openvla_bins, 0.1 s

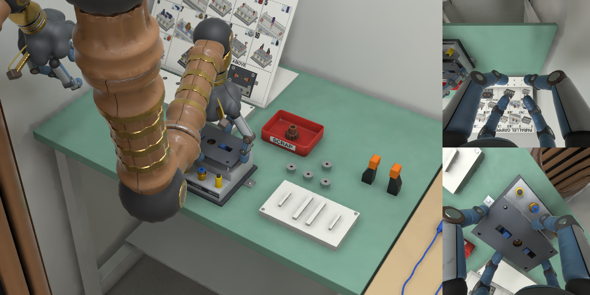R -18 -10 1558, 0 76 66, -84 -36 41, 163, tips 0 -82 179, 49 4 178, 0 101 179, -60 4 178. L -336 -182 1542, 26 41 87, -94 33 12, 50, tips 0 35 179, 35 0 179, 0 -35 179, -34 0 179. Base. Camera 1102, 0 -75 -66

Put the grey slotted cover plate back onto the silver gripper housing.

128 129 129 128 128 128 194 128 128 129 128 128 128 128 128 128 128 128 128 128 128 128 128 128 128 64 128 128 128 128 128 128 128 128 128 128 128 128 128 128 128
